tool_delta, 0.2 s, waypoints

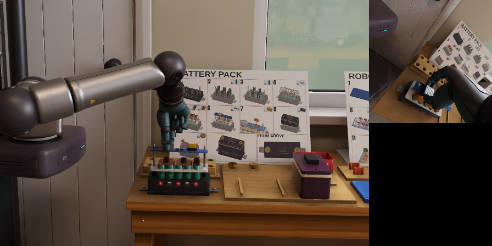R -39 363 1364, 2 100 -1, 6 1 100, 19, tips 16 28 124, 24 61 125, 7 62 125, -10 43 56, -22 41 51. Base. Camera 475, 0 22 98, 100 -1 0

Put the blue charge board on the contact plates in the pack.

R499502501500500500485t503521493i498489497m499490496r500500500l500500500 B500500500
